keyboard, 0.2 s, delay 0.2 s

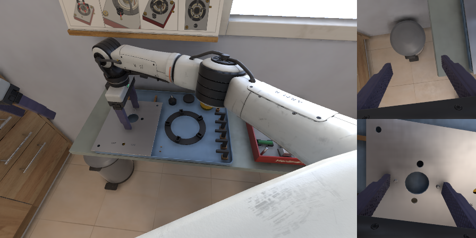R -183 478 393, 0 100 0, -10 0 -99, 98. L -447 375 316, 3 95 31, 99 0 -10, 93. Base. Head -20 52. Camera 519, 0 79 62, 100 0 0

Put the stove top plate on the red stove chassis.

R> d1 f3
